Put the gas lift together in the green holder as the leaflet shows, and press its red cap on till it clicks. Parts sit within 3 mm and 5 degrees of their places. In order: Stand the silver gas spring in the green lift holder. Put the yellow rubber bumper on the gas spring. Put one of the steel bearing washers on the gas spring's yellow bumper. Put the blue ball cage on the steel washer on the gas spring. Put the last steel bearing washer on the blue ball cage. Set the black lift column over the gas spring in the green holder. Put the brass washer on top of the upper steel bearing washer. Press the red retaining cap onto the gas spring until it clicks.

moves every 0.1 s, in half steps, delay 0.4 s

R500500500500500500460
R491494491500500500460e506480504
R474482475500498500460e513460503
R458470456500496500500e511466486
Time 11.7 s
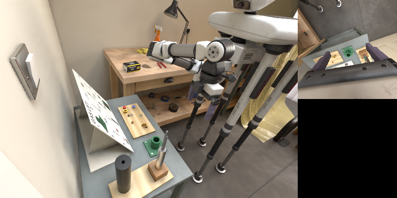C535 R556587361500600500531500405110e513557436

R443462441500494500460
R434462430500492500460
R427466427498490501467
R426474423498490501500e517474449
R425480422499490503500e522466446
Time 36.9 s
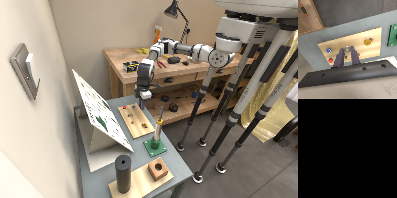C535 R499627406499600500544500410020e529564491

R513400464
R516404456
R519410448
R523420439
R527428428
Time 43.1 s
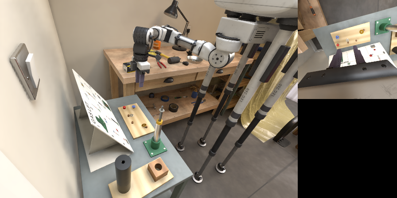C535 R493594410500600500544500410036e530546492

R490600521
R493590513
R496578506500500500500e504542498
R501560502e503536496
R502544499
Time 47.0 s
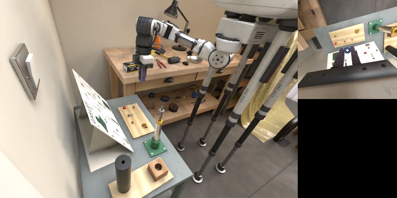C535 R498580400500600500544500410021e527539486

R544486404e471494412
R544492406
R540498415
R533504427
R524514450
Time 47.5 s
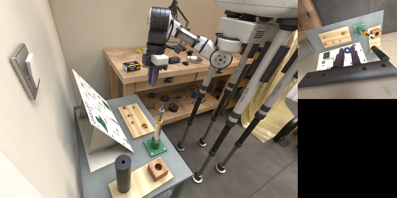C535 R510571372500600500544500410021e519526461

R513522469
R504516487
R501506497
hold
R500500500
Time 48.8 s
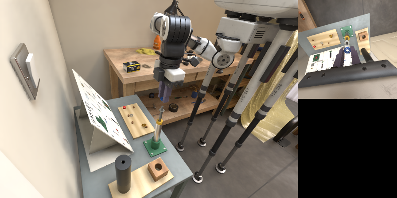C535 R518574355500600500544500410021e515527445

R500522500
R500522500
R500520500
R500512500
hold
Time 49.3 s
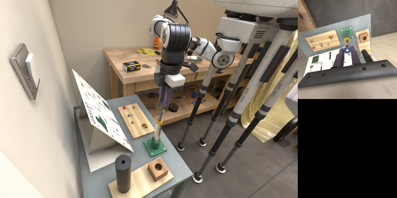C535 R519580356500600500544500410021e515529446

hold
R500514500
R501526502500500500514
R501522502500500500510
hold
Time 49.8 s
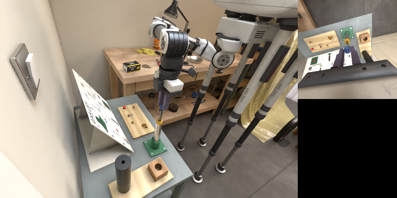C535 R519584356500600500544500410021e514531446

hold
hold
hold
hold
hold
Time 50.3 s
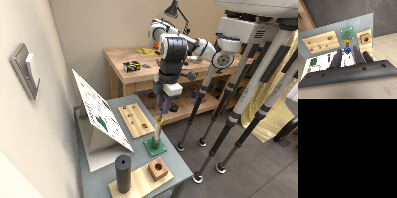C535 R519588356500600500544500410032e514532446

R498470501
R494442505500500500504
R478442531
R459460561
R445484582
R440504586
R442518585
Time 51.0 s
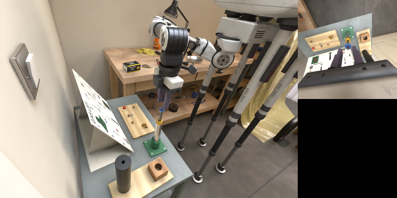C535 R518580357500600500544500410031e514530447

R443528582
R444540580
R447552576
R452564569
R455574563
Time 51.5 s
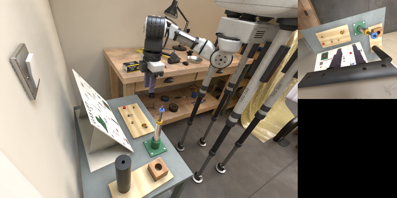C535 R504579378500600499544500410035e518531465

R462582553
R469588545
R477594534
R482600527
R488602520
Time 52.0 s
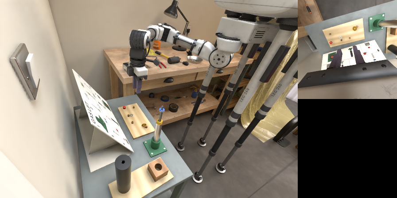C535 R490595397500600500544500410035e523541480

R491600513
R496590509
R496578506
R497560504
R500544500
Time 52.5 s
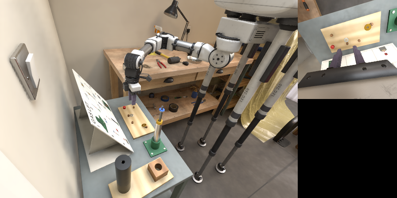C535 R485624405500600500544500410035e525557486

R501522497
hold
R500500500
hold
hold
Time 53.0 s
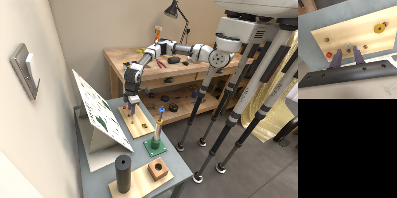C535 R485638406500600500544500410035e525563485

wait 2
R502514499
R502530499
R502534499
R499526498
R500514500
hold
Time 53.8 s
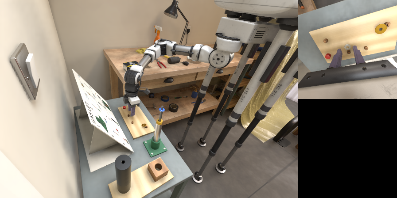C535 R485642406500600500544500410035e525565485

hold
R500502500500498500465
hold
R500502500500500500500
hold
hold
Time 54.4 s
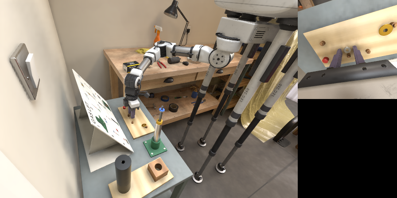C535 R485645406500600500544500410035e525567484

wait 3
R500474500
R502444499
R502414499e501462506
R503398496
R504392494
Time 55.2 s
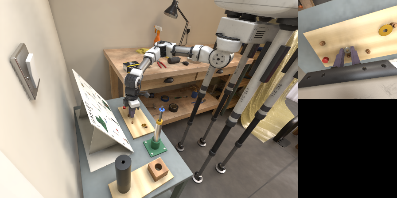C535 R485645406500600500545500410020e525567484

R505392488
R509394482
R515396477
R520398470
R524400463
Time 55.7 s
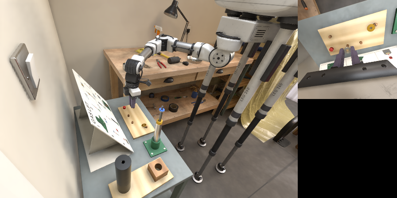C535 R485623405500600500544500410020e525556486

R528406454
R534412447
R540424437
R547436429
R552450420
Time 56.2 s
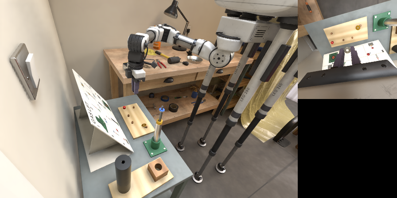C535 R491592397500600500545500410020e523539480

R553460415
R557472413
R558482415
R554494421
R546502432
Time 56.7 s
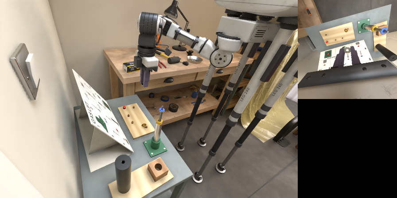C535 R501575380500600500545500410020e519530468

R531514451
R519520470
R509516487
hold
hold
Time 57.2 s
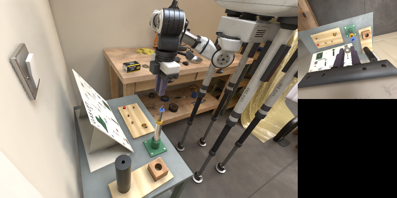C535 R515571359500600500545501410020e516525448

hold
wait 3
R502508504
R504518504
R504524504
R504522503
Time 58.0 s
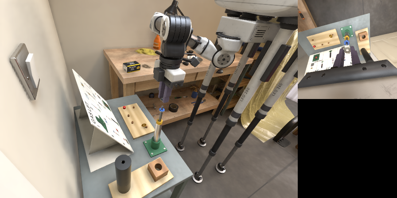C535 R518574355500600500545500410020e515526445

R503522501
R501522502
R500522500
R500520500
R500512500
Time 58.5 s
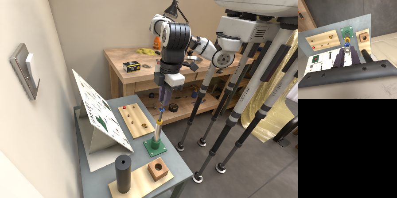C535 R519579356500600500545500411020e515528446

hold
hold
R500510500
R500520500500500500515
R500516500500500500510
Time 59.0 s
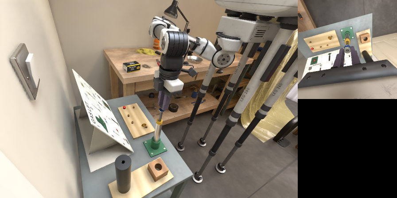C535 R519584356500600500545500410020e514530446

R500506500
hold
hold
hold
hold
hold
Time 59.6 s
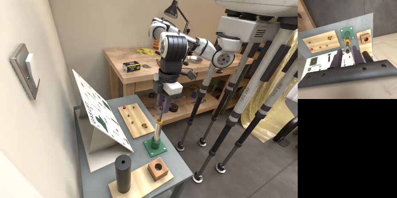C535 R519587356500600500545500410035e514532446

hold
R500470500
R495444494500500500538
R477446467
R460466438
R448486419
R443498414
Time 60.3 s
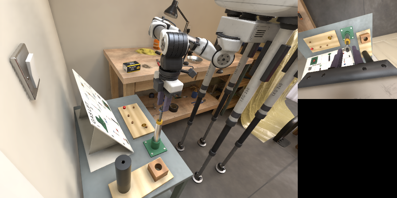C535 R519583356500600500545500411030e514531446

R443506413500500500500
R443512413
R443520413
R443526414
R447536417
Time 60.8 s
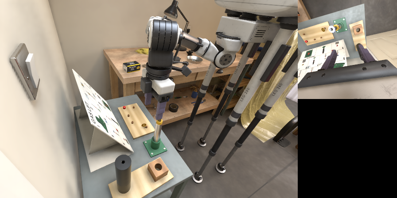C535 R507576338500600500545500410068e514528430

R451546424
R461554441
R474560462
R486554480
R493544495
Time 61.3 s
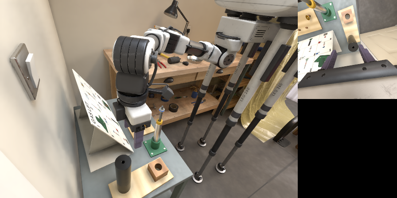C535 R492583316501600500545500410068e519534403

R499524498
R500508500
hold
hold
hold
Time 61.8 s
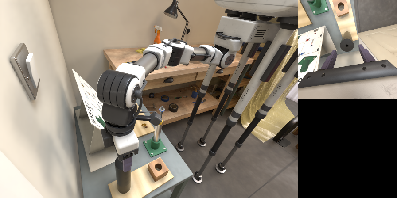C535 R487596309501600500544500410068e524543391

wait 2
R501518502
R502540504
R502560504
R501568502
R500566500
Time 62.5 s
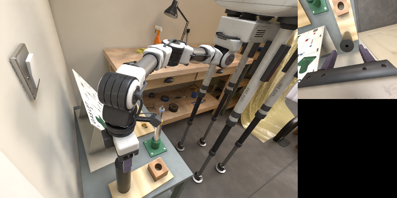C535 R487596308500600500545500410068e523543391

R500560500
R500548500
R500534500
R500518500
hold
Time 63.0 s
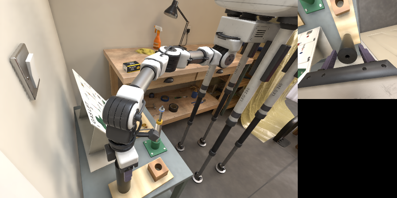C535 R488612309500600500545500410068e522550393

hold
R500500500500500500460
R500500500500500500460
R500500500500500500460
R500500500500500500460
R500498500500500500460
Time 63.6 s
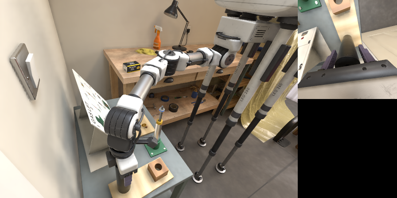C535 R488619309500600500545500410068e522554393

R500500500500500500490
R500500500500500500490
R500498500500500500490
hold
hold
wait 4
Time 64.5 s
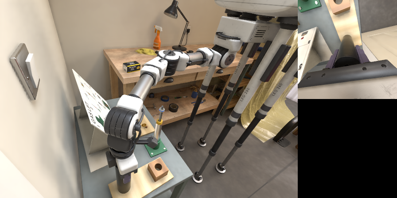C535 R488619309500600500545500410050e522554393

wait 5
R500470500
R500440500
R501412502
R502398504
R504392504
R508392507
R510392515
R515394521
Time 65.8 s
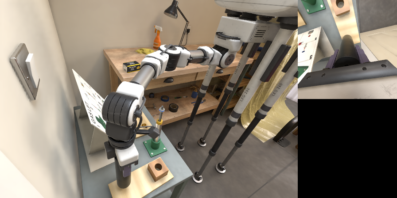C535 R488606309500600500544500410050e522549393

R521398532
R527402540
R532410551
R541420560
R547434571
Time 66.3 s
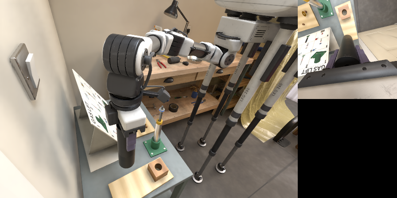C535 R491577313500600500545500411050e523535396

R550448578
R550466578
R547480571
R538490557
R528494542
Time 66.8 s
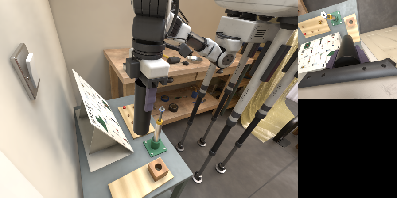C535 R501557329500600500545500410050e520522412

R516498523
hold
hold
hold
hold
